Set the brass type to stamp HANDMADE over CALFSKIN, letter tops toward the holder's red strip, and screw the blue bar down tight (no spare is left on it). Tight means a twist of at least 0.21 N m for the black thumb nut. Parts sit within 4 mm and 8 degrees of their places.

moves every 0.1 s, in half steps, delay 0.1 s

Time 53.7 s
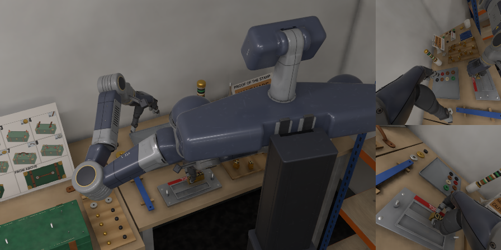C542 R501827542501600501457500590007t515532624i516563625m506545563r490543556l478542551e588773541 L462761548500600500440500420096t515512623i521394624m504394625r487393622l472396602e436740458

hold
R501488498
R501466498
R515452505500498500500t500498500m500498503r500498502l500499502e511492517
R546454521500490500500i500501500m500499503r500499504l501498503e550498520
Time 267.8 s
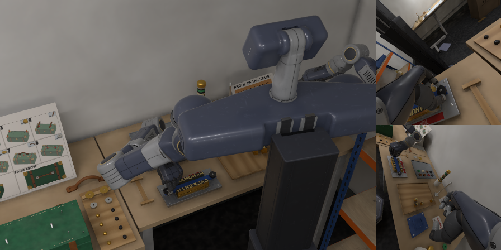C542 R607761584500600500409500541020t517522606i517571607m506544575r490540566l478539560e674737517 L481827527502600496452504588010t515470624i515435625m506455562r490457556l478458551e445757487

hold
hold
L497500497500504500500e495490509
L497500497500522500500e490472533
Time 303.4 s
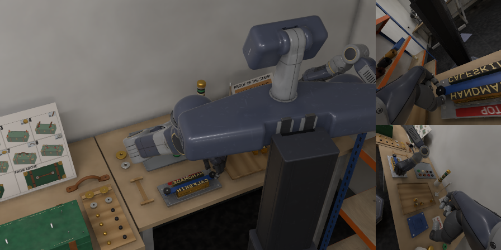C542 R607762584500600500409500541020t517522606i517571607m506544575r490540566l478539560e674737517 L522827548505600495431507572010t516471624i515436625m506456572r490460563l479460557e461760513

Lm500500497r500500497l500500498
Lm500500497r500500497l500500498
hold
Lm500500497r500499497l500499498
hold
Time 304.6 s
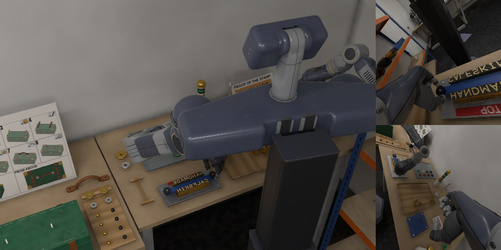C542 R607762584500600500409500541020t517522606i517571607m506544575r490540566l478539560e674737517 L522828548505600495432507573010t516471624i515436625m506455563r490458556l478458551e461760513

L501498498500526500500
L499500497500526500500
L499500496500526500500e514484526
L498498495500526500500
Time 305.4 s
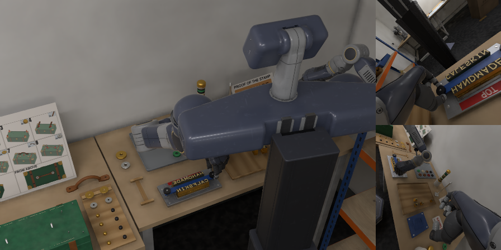C542 R607762584500600500409500541020t517522606i517571607m506544575r490540566l478539560e674737517 L523828548503600494455507589010t518471624i515436625m506455563r490457556l478458551e466756522

hold
hold
L497498497500512500500
L498498495500522500500
L499500497500528500500
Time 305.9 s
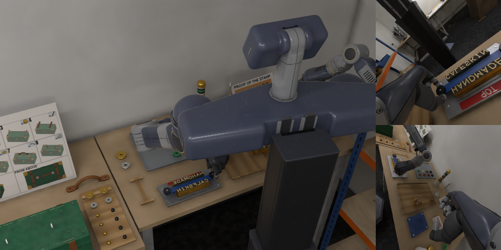C542 R607762584500600500409500541020t517522606i517571607m506544575r490540566l478539560e674737517 L523827548503600494458507591010t518471624i515436625m506455563r490457556l478458551e467756522

L499498497500528500500t499463482
L498498495500528500500
L497500497500526500500
L499498497500516500500
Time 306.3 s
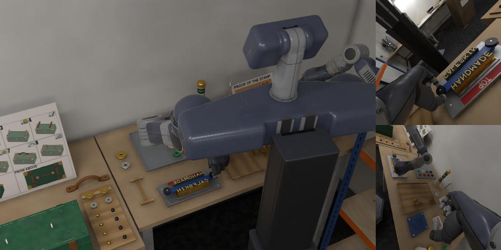C542 R607762584500600500409500541020t517522606i517571607m506544575r490540566l478539560e674737517 L523827548502600493477507597010t517471624i515436625m506455563r490457556l478458551e471755526

L499498497
hold
hold
L499498497500512500500
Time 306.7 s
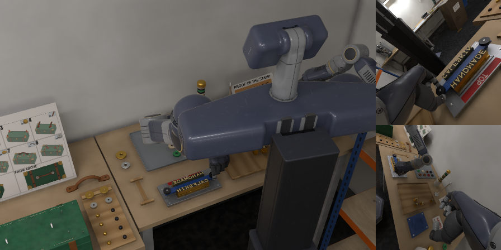C542 R607762584500600500409500541020t517522606i517571607m506544575r490540566l478539560e674737517 L523828548501600493483507598010t517471624i515436625m506455563r490457556l478458551e472754528

L499498497500524500500
L499498497500528500500e517486519
L499498497500528500500
L499498497500528500500
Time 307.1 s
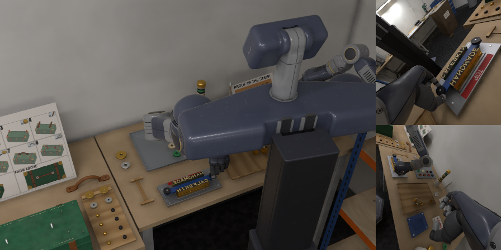C542 R607762584500600500409500541020t517522606i517571607m506544575r490540566l478539560e674737517 L523827548500600493499507600010t517471624i515435625m506455563r490457556l478458551e474753530

L499498497501524498500
L499498497500516500500
hold
hold
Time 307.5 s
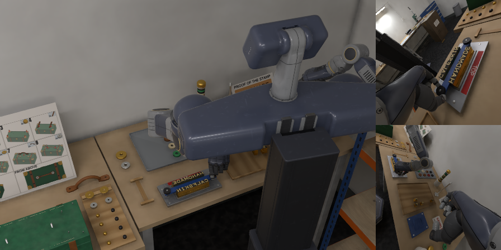C542 R607762584500600500409500541020t517522606i517571607m506544575r490540566l478539560e674737517 L523827548499600493513507599010t517471624i515435625m506455563r490457556l478458551e477751532

Lt498471488i506533485
Lt499490497i502512497
Lt500501500i500499500
Lt500502500i500498500
L499500497t500503500i500497500
Lt500503500i500497500
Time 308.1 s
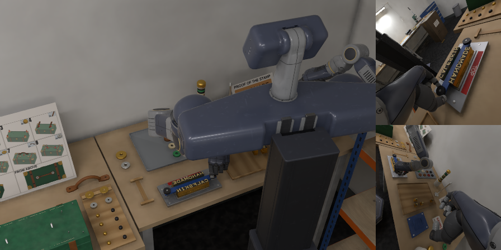C542 R607762584500600500409500541020t517522606i517571607m506544575r490540566l478539560e674737517 L523827548499600493513507599014t517473624i515433626m506455563r490457556l478458551e477751532

Lt499506500i500494499m500501505r500502504l500502504
Lt498505500i500496499m500502507r500501503l500501503
Li500498500m500502508r500502507l501502506
Lt499501500m500500506r500501504l501501503
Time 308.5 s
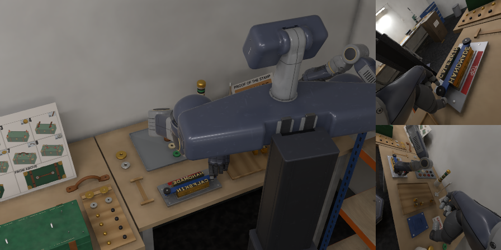C542 R607762584500600500409500541020t517522606i517571607m506544575r490540566l478539560e674737517 L523828548499600493514507599021t516479624i515428625m506457568r490458559l478460553e477751533

L499498497501494498500m500499504r500500504l500500502
L499500497501466498500m500500502r500500502l500500502
L496500499500436500500m500500502r500500502e460514469
L496500499500422500500r500500502
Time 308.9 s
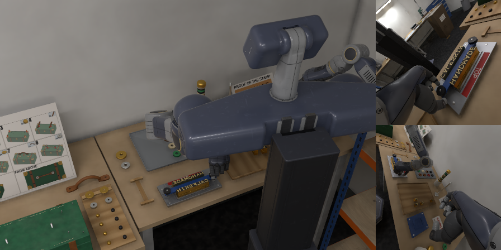C542 R607762584500600500409500541020t517522606i517571607m506544575r490540566l478539560e674737517 L523828548501600493496507600022t515479624i515428626m506457573r490459564l478460557e475752531

L496500499500424500500r500500502l500500502
L499498497500452500500r500501501
Lr500501501l501500501
hold
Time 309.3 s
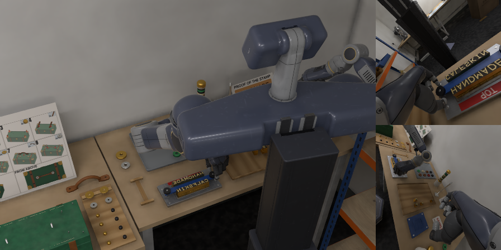C542 R607761584500600500409500541020t517522606i517571607m506544575r490540566l478539560e674737517 L522827548503600494454507589022t515479624i515428626m507457574r490459566l478461559e466757521

hold
Lt500497501i500505500
Lt500496501i500506500
Lt500496500i500506500
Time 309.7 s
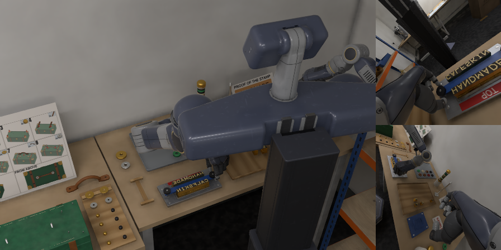C542 R607762584500600500409500541020t517522606i517571607m506544575r490540566l478539560e674737517 L523828548503600494455507589020t515478624i515430626m507457574r490460566l479461559e466757521

Lt499494500i500506500
Lt499495500i500506500
Lt500495500i500502500
Lt501486496i502516495m500500499r500500499l500500499
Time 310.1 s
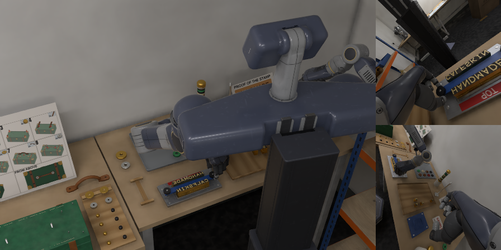C542 R607762584500600500409500541020t517522606i517571607m506544575r490540566l478539560e674737517 L523827548503600494455507589013t515474625i515434626m507457574r490460566l479461559e466757521

Lt503471489i506530487m500500497r500500497l500500497
Lt505460481i509540478
Lm500500497r500500497
Lt504460481i508541478m500500497r500500497l501499498
Lm500500497l501499498
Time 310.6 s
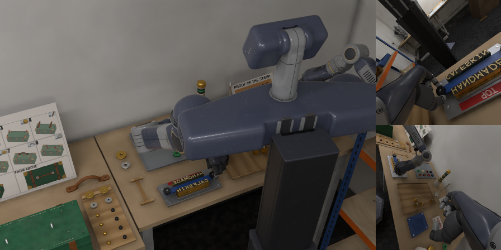C542 R607762584500600500409500541020t517522606i517571607m506544575r490540566l478539560e674737517 L523828548503600494455507589010t516471624i515436625m507457571r490460563l479460556e466757521

Li509541478m500500497r500500497l501499498
Lm500500497r500500497l500500498
hold
Lm500500497r500499497l500500498
hold
Lm500500497l500499498
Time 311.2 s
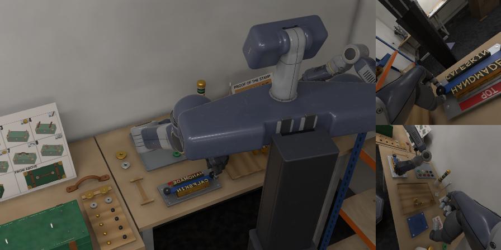C542 R607762584500600500409500541020t517522606i517571607m506544575r490540566l478539560e674737517 L523828548503600494455507589010t516471624i515436626m507456566r490460558l479459553e466757521

hold
Lm500499498r499499499
L499500497500510500500
L499500497500522500500
L499498497500528500500r500498499
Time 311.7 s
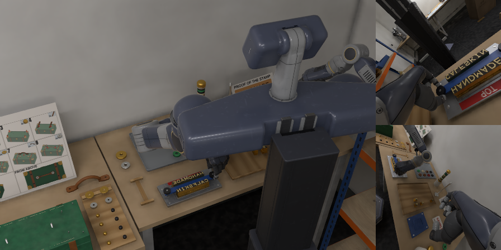C542 R607762584500600500409500541020t517522606i517571607m506544575r490540566l478539560e674737517 L523828548503600493459507591010t517471624i515436626m507456563r490458556l478459551e467757522

L499498497500528500500e517486523
L497500497500526500500
L495500496500524500500
L495498496500516500500
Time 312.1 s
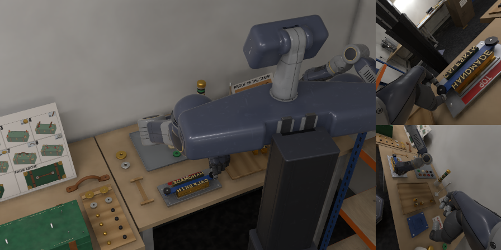C542 R607762584500600500409500541020t517522606i517571607m506544575r490540566l478539560e674737517 L523828548502600493478507597010t518470624i515436626m507455563r490457556l478459551e471755526

Lt501462481i509541477
hold
hold
L493498495502510501500
L493498495502520501500t499462482
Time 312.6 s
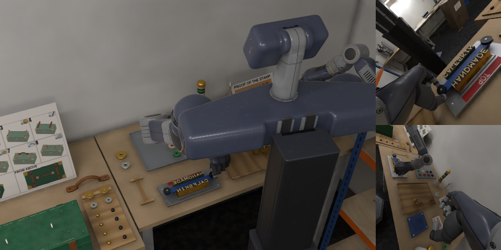C542 R607762584500600500409500541020t517522606i517571607m506544575r490540566l478539560e674737517 L523828548502600493482507598009t518470624i515436626m507455563r490457556l478459551e472754528

L493498495499522502500
L493498495499522502500
L493500495500522500500
L492500497500522500500e514488516
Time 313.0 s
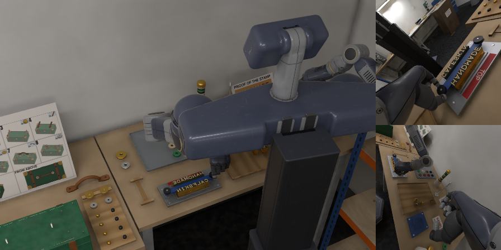C542 R607762584500600500409500541020t517522606i517571607m506544575r490540566l478539560e674737517 L523828548501600493496507600009t518470624i515436626m507455563r490457556l478459551e474753530

L492498497499514502500
hold
L492500497
Lt498462482
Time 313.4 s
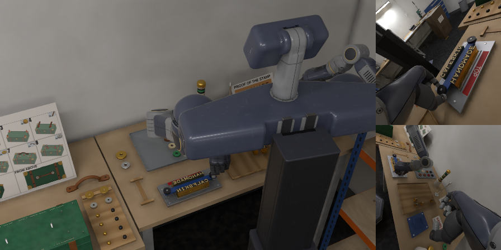C542 R607762584500600500409500541020t517522606i517571607m506544575r490540566l478539560e674737517 L524827548500600493506507600009t519470624i515436626m507455563r490457556l478459551e476752532

hold
hold
L492500497500512500500
L492500497500522500500t497462482i508542477
L492500497499524502500
